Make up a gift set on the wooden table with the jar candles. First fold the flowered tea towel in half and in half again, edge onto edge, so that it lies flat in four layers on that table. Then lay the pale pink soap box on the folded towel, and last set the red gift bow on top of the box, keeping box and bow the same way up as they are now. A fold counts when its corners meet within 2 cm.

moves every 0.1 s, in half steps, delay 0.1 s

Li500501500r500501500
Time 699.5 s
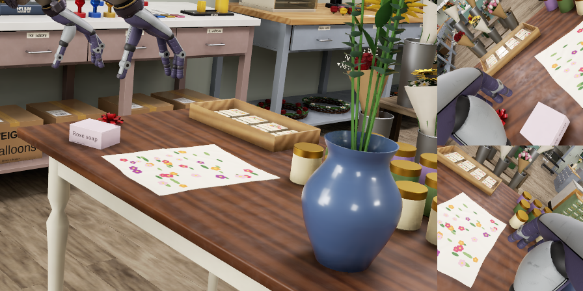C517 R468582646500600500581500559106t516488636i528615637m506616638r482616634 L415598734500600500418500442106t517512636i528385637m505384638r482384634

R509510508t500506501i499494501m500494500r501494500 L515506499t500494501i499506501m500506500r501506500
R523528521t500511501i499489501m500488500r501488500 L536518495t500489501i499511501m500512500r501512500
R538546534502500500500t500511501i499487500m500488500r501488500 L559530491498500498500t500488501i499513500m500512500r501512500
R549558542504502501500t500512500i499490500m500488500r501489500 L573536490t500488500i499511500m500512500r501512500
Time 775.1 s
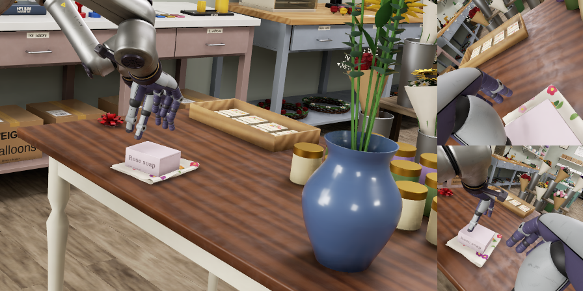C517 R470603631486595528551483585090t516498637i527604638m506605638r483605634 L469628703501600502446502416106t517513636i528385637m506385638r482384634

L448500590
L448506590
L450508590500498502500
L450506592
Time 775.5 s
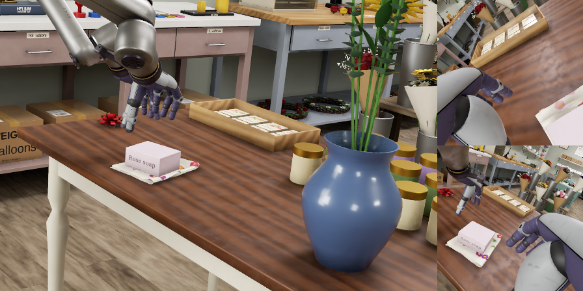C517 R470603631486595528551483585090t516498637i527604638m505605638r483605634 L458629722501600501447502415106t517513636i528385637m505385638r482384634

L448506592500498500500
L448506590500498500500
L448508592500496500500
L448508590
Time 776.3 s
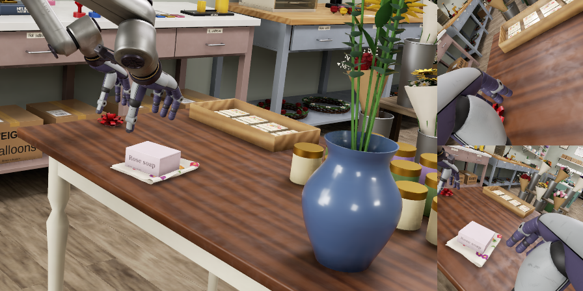C517 R470603632486595528551483585090t516498637i527604638m505605638r483605634 L435632762501600501449501414106t517513636i528385637m506385638r482384634

L451506586500498500500
L454504579
L463504566502498500500
L476502542
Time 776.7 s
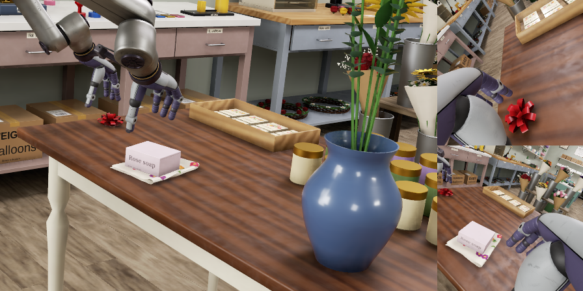C517 R470603632486595528551483585090t516498637i527604638m505605638r483605634 L426633777501600501450501413106t517512636i528385637m506385638r482384634

L490502519
hold
hold
hold
hold
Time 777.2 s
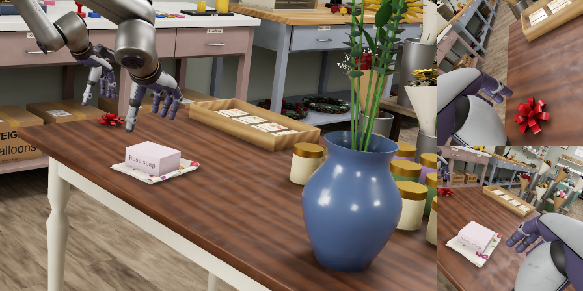C517 R470603632486595528551483585090t516498637i527604638m506605638r483605634 L424633781500600501451501413106t517512636i528385637m506385638r482384634

L515512509t500497501i500502501m500502500r500503500
L529526520t500495502m500501500
L535538527t500491502i500504501m500502500
L534540525500502500500t500499500i500501500m500501500
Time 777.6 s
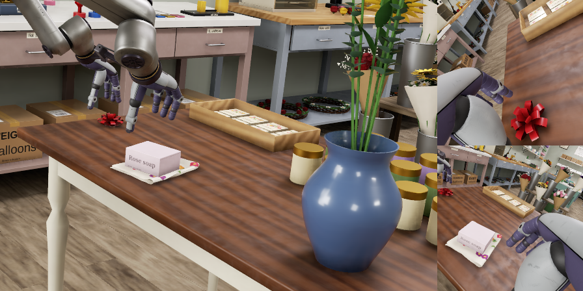C517 R470603631486595528551483585090t516498637i527604638m506605638r483605634 L428637783500600501451501413106t517509637i528387638m506386638r483387634

L527550519t500503499
L516552511m500501500
L507550505
L504540503
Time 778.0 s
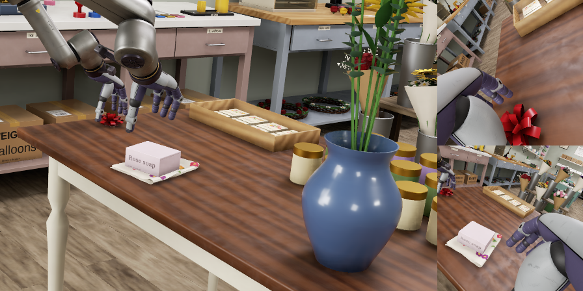C517 R470603631486595528551483585090t516498637i527604638m505605638r483605634 L433649787500600501450501413106t517510636i528388638m505387638r483387634

L500524502
L500508500
hold
hold
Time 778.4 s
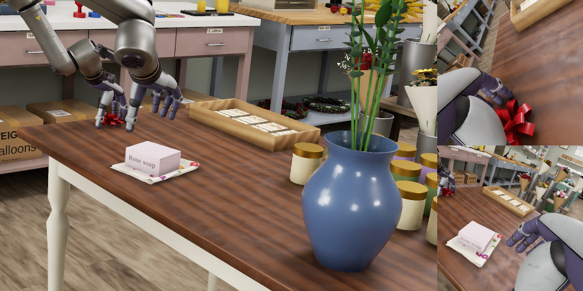C517 R470603631486595528551483585090t516498637i527604638m505605638r483605634 L433652787500600501450501413106t517510636i528388638m505387638r483387634

Lt500495501i500503500m500502500r500503500
Lt500489501i499509500m500508500r501509500
Lt500486500i499512500m500512500r501512500
Lt499489500i499512500m500512500r501512500
Lt499490500i499512500m500512500r501512500
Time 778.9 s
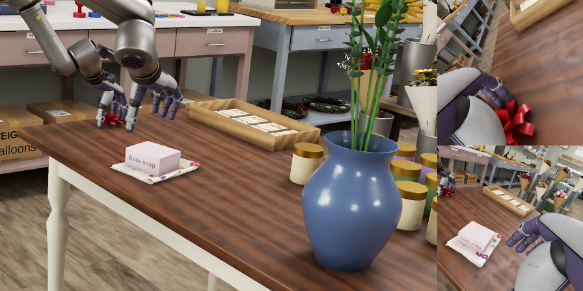C517 R470603631486595528551483585090t516498637i527604638m505605638r483605634 L433652787500600501450501413085t517498637i527398638m505396638r484397634

Lt500487500i499512500m500512500r501512500
Lt500492500i499512500m500512500r501512500
Lt500496500i500499500m500499500r500502500
Lt500494500i500499500r500498500
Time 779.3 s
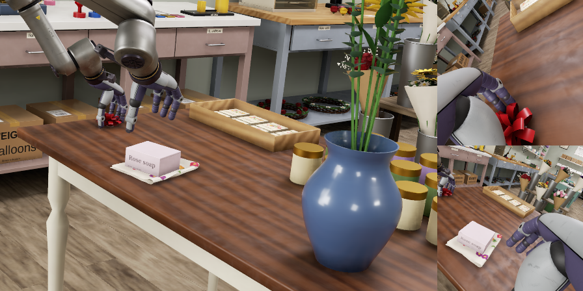C517 R470603631486595528551483585090t516498637i527604638m506605638r483605634 L433652787500600501450501413073t516496637i526408638m505406638r485411634

Lm500497499
Lt500492500i500502500m500501499r500501500
Li500504500m500503499r500501500
Lm500503500
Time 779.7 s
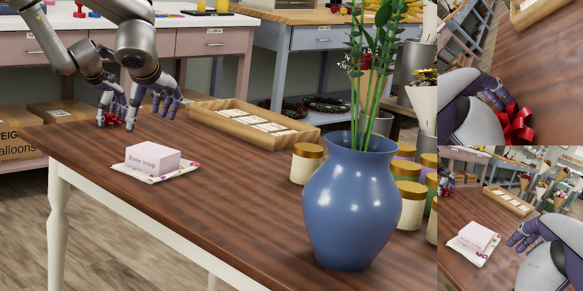C517 R470603631486595528551483585090t516498637i527604638m505605638r483605634 L433652787500600501450501413074t516494637i527405638m506403638r485409634

L500498500
L503480493
L508458481
L512436470
L518424459
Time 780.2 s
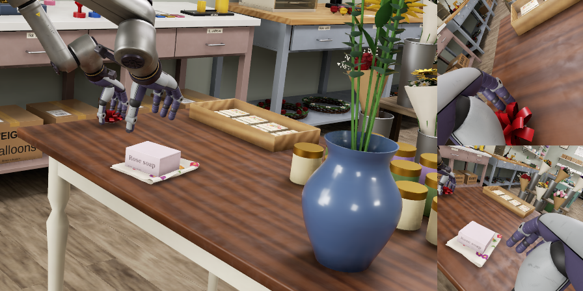C517 R470603632486595528551483585090t516498637i527604638m506605638r483605634 L434646785500600501450501413073t516494637i526405638m506403638r485409634

L525426444
L530440428
L535462415
L538484410
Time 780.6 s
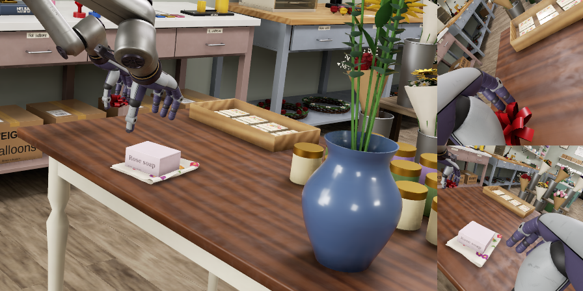C517 R470603631486595528551483585090t516498637i527604638m506605638r483605634 L439632773501600501450501413073t516494637i526405638m506403638r485409634

L541494404
L541496404
L541498406
L541496406
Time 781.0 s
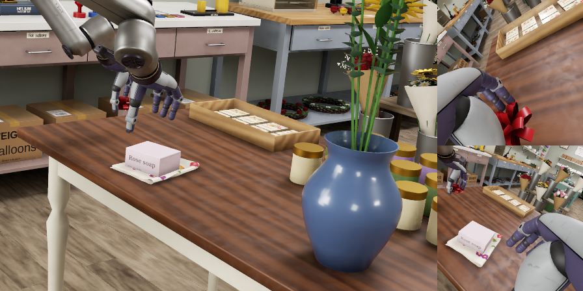C517 R470603632486595528551483585090t516498637i527604638m506605638r483605634 L448630753500600501450501413073t516494637i526405638m506403638r485409634

L541496404
L541496404498500500500
L543498404
L540496408
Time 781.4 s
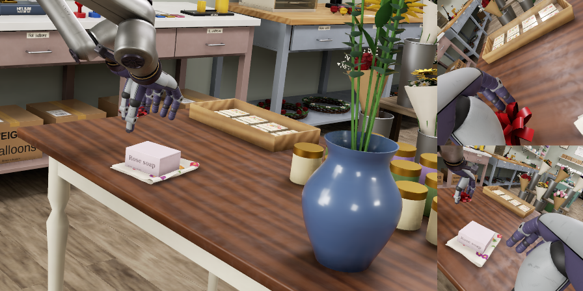C517 R470603631486595528551483585090t516498637i527604638m505605638r483605634 L457629732501600501450501413073t516494637i526405638m506403638r485409634

L541496406
L541498404
L541502406
L540508408
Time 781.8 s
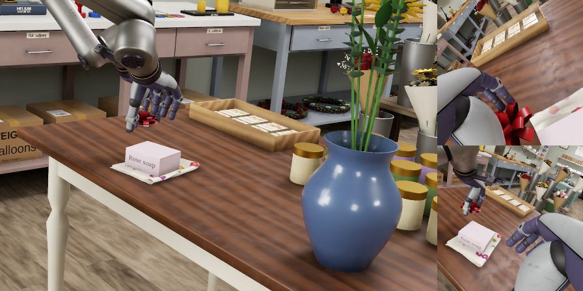C517 R470603632486595528551483585090t516498637i527604638m506605638r483605634 L467628709500600501450501413073t516494637i526405638m506403638r485409634

L530526428
L522542447
L511542474
L504534491
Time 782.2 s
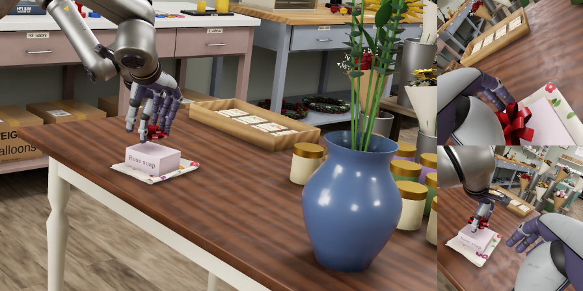C517 R470603632486595528551483585090t516498637i527604638m505605638r483605634 L473635695500600501450501413073t516494637i526405638m505403638r485409634

L502520500
hold
hold
hold
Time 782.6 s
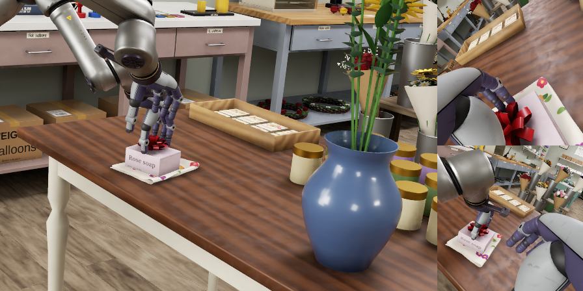C517 R470603631486595528551483585090t516498637i527604638m506605638r483605634 L473638695500600501450501413074t516494636i527405638m506403638r485409634

Lt500497500i500502500m500501500
Lt500501500i500501500m500501500
Li500499500m500499500r500499500
Lt500501500i500498500m500498500r500498500
Lt500502500i500497500m500497500r500497500
Lt500503500i500497500m500497500r500496500
Lt500508500i501492500m500492500r499487500
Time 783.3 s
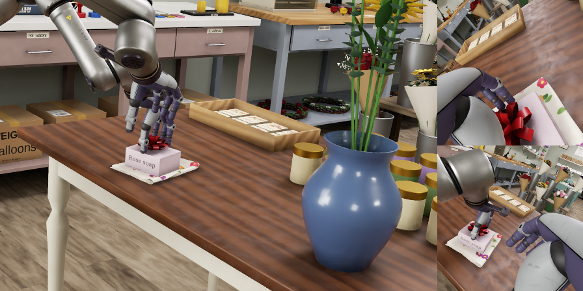C517 R470603631486595528551483585090t516498637i527604638m506605638r483605634 L473638695500600501450501413078t516496636i527403638m506401638r484407634

Lt500512500i501487500m500487500r498483500
Li501490500m500490500r499485500
Li501494500
Li500498500
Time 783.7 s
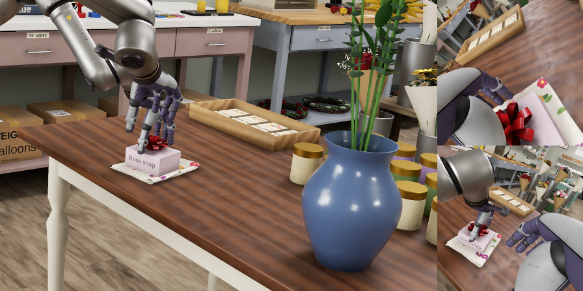C517 R470603631486595528551483585090t516498637i527604638m505605638r483605634 L473638695500600501450501413103t516509636i528390638m506389638r483388634

hold
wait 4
L500490500
L498474500
L496454499
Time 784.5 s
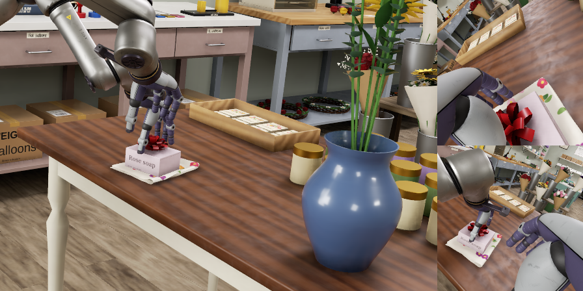C517 R470603631486595528551483585090t516498637i527604638m505605638r483605634 L473637695500600501450501413104t516509636i528389638m505389638r483388634

L494436499
L482424499
L464422495
L450428496
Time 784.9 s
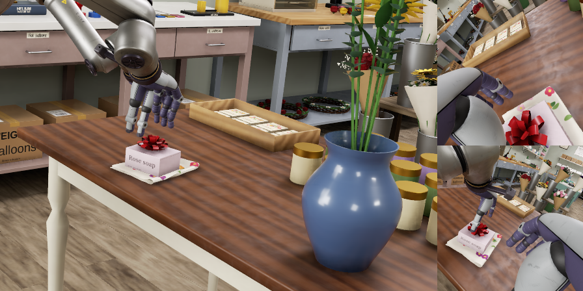C517 R470603631486595528551483585090t516498637i527604638m505605638r483605634 L470622694501600501450501413104t516509636i528389638m506389638r483388634

L442440495
L442454495
L452464495
L470478496
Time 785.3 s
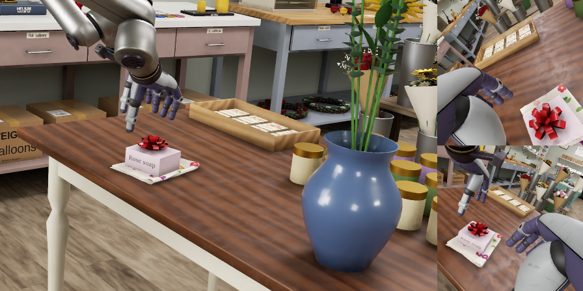C517 R470603631486595528551483585090t516498637i527604638m506605638r483605634 L458610693501600501450501413104t516509636i528389638m506389638r483388634

L488490498
L498498500
hold
hold
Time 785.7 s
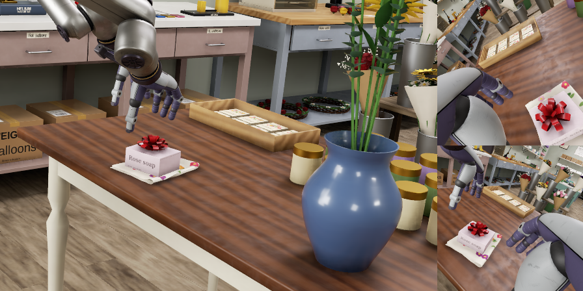C517 R470603631486595528551483585090t516498637i527604638m506605638r483605634 L456608693501600501450501413104t516509636i528389638m506389638r483388634

hold
hold
hold
hold
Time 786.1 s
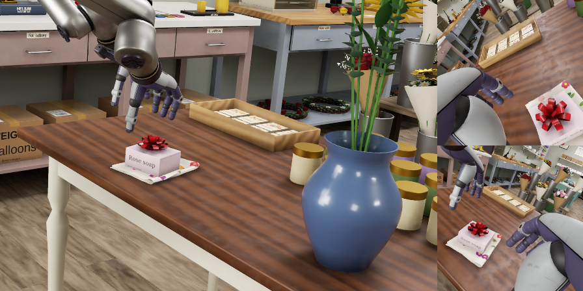C517 R470603632486595528551483585090t516498637i527604638m505605638r483605634 L456608693501600501450501413104t516509636i528389638m505389638r483388634

hold
hold
hold
hold
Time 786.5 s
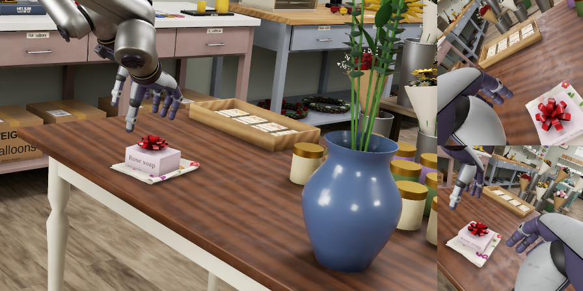C517 R470603631486595528551483585090t516498637i527604638m506605638r483605634 L456608693501600501450501413104t516509636i528389638m505389638r483388634

done
